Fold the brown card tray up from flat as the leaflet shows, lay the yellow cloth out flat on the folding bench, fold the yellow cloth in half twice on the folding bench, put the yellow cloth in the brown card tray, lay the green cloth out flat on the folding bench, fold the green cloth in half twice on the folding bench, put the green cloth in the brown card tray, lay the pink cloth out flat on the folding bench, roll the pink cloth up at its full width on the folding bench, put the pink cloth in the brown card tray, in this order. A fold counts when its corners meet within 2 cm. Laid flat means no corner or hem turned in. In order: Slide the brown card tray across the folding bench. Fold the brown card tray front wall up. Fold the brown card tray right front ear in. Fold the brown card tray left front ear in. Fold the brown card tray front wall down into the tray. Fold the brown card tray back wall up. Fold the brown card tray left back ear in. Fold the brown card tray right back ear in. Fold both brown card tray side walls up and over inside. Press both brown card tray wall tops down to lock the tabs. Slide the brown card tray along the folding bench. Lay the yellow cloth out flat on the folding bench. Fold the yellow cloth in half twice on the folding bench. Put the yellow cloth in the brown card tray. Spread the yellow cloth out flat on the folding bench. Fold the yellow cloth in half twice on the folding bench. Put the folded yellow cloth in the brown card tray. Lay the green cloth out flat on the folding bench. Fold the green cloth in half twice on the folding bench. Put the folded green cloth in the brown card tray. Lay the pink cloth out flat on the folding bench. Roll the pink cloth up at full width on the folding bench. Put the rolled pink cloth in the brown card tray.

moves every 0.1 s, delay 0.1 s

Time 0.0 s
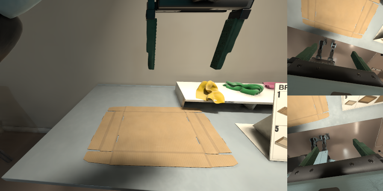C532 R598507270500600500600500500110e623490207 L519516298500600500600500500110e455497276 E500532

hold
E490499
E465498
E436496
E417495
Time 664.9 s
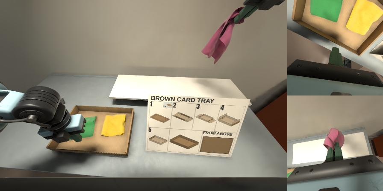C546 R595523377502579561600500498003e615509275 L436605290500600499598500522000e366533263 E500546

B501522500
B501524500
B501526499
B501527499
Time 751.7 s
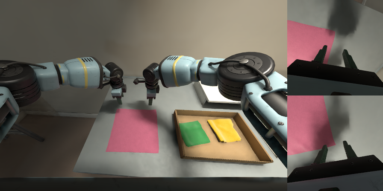C546 R510624357500600505502495600048e563540305 L465624359500600506501494600049e415544302 E500546

R499518495497500500500 L502519496497500500497
R499518495498500500500e494509500 L502518497498500500500
R498518495498500500496e494509500 L501518497498500500500
R498518495497500500500e494512500 L501518497497500500500
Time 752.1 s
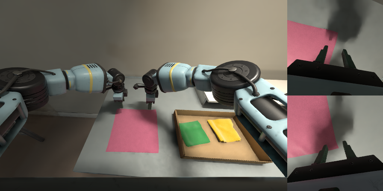C546 R510632355500600502502498600044e561546305 L465632358500600502502498600046e417549303 E500546

R499519496497500500500 L502520496497500500496
R499517497498500500500 L502518497498500500500
R499516496498500500500 L501517496498500500500
R499510497 L500510498
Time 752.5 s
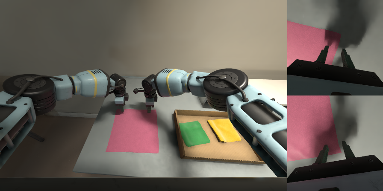C546 R509640353500600497502503600045e558552305 L466640356500600498502502600042e420554303 E500546

R500503500500500500503 L500503499
L500500500
R500500500500500500494
hold
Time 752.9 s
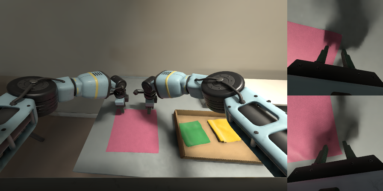C546 R509642353500600497502503600048e558554304 L466642355500600497501503600042e421556303 E500546

hold
hold
R500502499 L500502499
R500505499 L500504499
R501506499 L500505499
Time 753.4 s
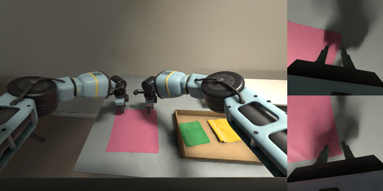C546 R509642353500600497502503600042e558554304 L466642355500600497501503600042e421556303 E500546

R500505499 L500505499
R500505498 L500505499
R500506498500500500496 L500505499500500500496
R500504498 L500503499
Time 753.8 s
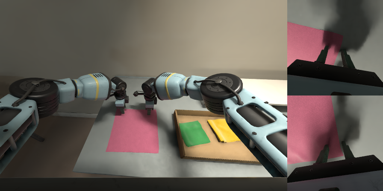C546 R509644352500600497502503600042e558555304 L466645355500600497501503600042e421557303 E500546

R500502498499500500494 L500502497499500500497
R500501497
R500501496499500500496 L499502496499500500495
L499501495
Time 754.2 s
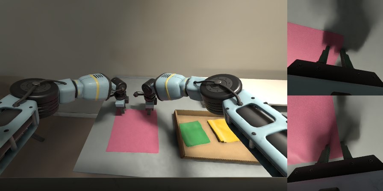C546 R509645352500600497502503600035e558556304 L466645355500600497501503600036e421558302 E500546

R500501497
R500501497
L500501498
hold
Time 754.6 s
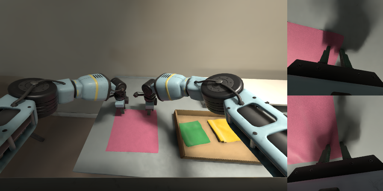C546 R509645351500600497502503600031e558555304 L466645354500600497501503600031e420557302 E500546

hold
hold
R500500498503500500500 L500500499503500500500e497494500
R500500498506500500500 L500500499506500500500
R500499499507500500500 L499499500508500500500
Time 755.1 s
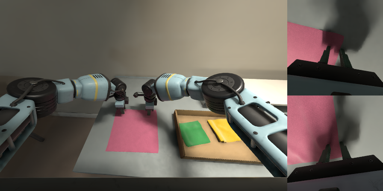C546 R509645350500600499502501600031e559554304 L466645353500600499501501600031e419556302 E500546

R500499500508500500500 L499499500508500500500
R500499500509500500500 L500499500509500500500
R500499500509500500500e507494500 L500499500509500500500
R501499500509500499500e507497500 L500499500509500500500
